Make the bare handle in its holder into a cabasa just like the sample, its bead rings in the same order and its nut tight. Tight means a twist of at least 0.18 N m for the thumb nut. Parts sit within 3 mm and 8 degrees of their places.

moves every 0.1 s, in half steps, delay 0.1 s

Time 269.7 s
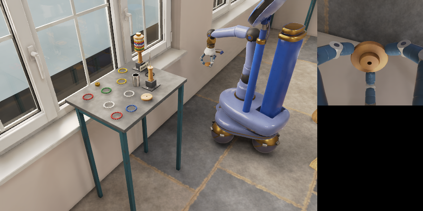C537 R592752728501600500424501436055t500464639i529517638m468519639e648671672

R499494499
hold
hold
R500498500
R500494500
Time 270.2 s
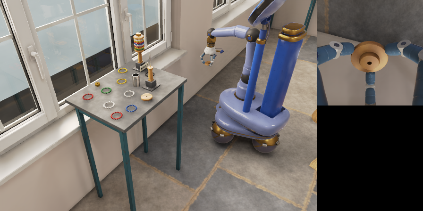C537 R592751728501600500424501435055t500464639i529517638m468519639e648671672

R500488500e500488497
R500480500i499498500e500478500
R500474500e501470501
R500468500e500468500
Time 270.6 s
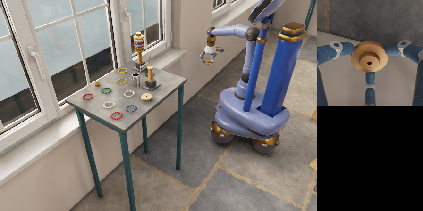C537 R592748728501600500424501435055t500464639i530517638m468519639e648667671

R500462500e501462499
R500458500i498499499e501460499
R500452500e500460497
R500452500e500460497
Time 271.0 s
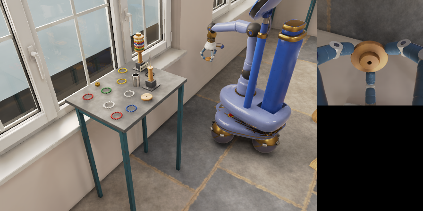C537 R592739728501600500424501435055t500464639i530516638m468519639e648659671

R501454501e501460499
R501458501e501460499
R500462500e500460500
R500462500e500460500
